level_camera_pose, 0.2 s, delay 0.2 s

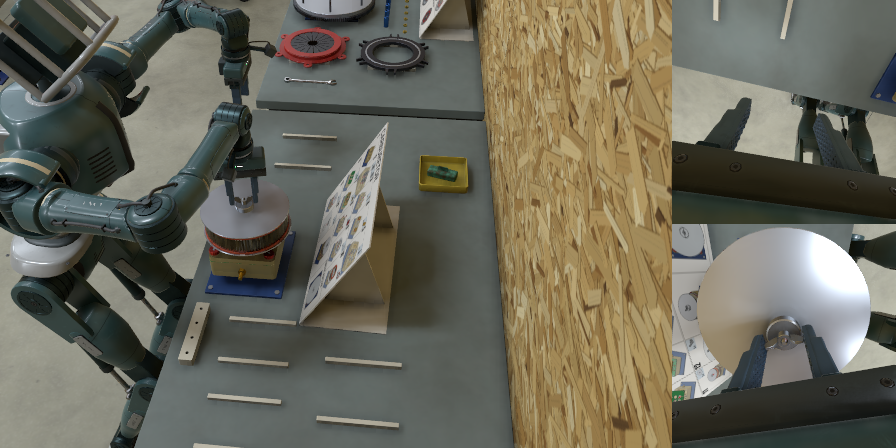R -217 992 1144, 0 100 0, -99 0 -14, 40. L -254 967 1501, 0 100 0, -10 0 -100, 70. Base. Camera 2019, -1 68 73, 100 1 0
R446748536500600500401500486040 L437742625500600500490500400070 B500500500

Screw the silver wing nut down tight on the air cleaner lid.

R446748536499600500425500566031
